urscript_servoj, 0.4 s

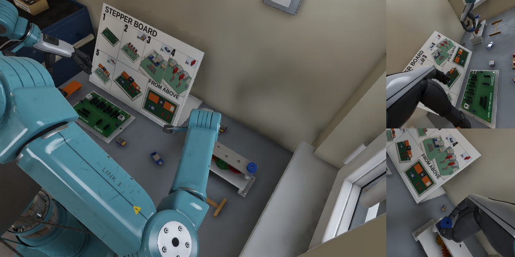R joints -37 54 24 114 54 -46 5, 334 -467 117, 0 0 -100, 100 4 0, 13, tips 16 28 124, 15 66 125, 7 44 70. L joints 39 20 -59 119 33 -80 18, 367 -15 180, 0 0 -100, -59 80 0, 96, tips 15 12 123, 21 -106 124, 4 -106 125. Torso joints 405. Base. Camera -119 -538 786, 57 12 -81, 31 -95 7
servoj([-0.6401, 0.9466, 0.4258, 1.9900, 0.9349, -0.8060, 0.0921]) # right
rq_move(222) # right
set_thumb([0.016, 0.028, 0.124]) # right
set_index([0.015, 0.066, 0.125]) # right
set_middle([0.007, 0.044, 0.070]) # right
servoj([0.6744, 0.3553, -1.0218, 2.0761, 0.5743, -1.3912, 0.3145]) # left
rq_move(0) # left
set_thumb([0.015, 0.012, 0.123]) # left
set_index([0.021, -0.106, 0.124]) # left
set_middle([0.004, -0.106, 0.125]) # left
set_torso([0.405])
set_base([0.000, 0.000, 0.0000])

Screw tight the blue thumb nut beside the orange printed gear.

servoj([-0.6397, 0.9466, 0.4254, 1.9915, 0.9344, -0.8076, 0.0946]) # right
rq_move(207) # right
set_thumb([0.007, 0.025, 0.124]) # right
set_index([0.024, 0.069, 0.125]) # right
set_middle([0.007, 0.044, 0.069]) # right
set_base([0.000, 0.000, 0.0001])
